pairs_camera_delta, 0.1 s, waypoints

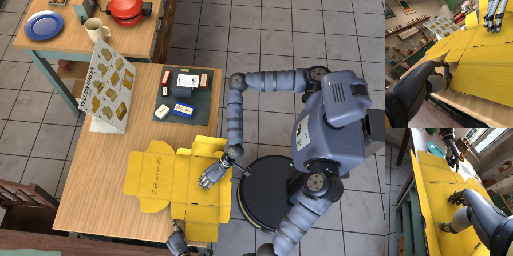R 97 259 1452, -15 44 88, -72 57 -40, 65, tips 15 12 125, 21 91 126, 4 92 125, -12 95 122, -28 96 107. L -61 487 1379, -7 4 100, 54 84 0, 0, tips 32 -78 95, 29 -110 122, 5 -40 64, -10 -38 59, -22 -37 54. Base. Camera 2304, -3 -43 -90

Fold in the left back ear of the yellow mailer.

R: position x=+0 y=+1 z=+8 rotation rx=+0.0 ry=+0.0 rz=+0.1 grip=+12 thumb thumb_x=+0 thumb_y=-12 thumb_z=+0 index index_x=+0 index_y=+2 index_z=-1 middle middle_x=+0 middle_y=+2 middle_z=+0 ring ring_x=+0 ring_y=+0 ring_z=+0 little little_x=+0 little_y=+0 little_z=+0 | L: position x=+2 y=-15 z=+10 rotation rx=-0.3 ry=+0.2 rz=+0.4 thumb thumb_x=+1 thumb_y=-1 thumb_z=+0 index index_x=+0 index_y=-1 index_z=+0 middle middle_x=+0 middle_y=+0 middle_z=+0 ring ring_x=+0 ring_y=+1 ring_z=+0 little little_x=+0 little_y=+0 little_z=+0 | base forward=+0 left=+0 turn_left=+0.0
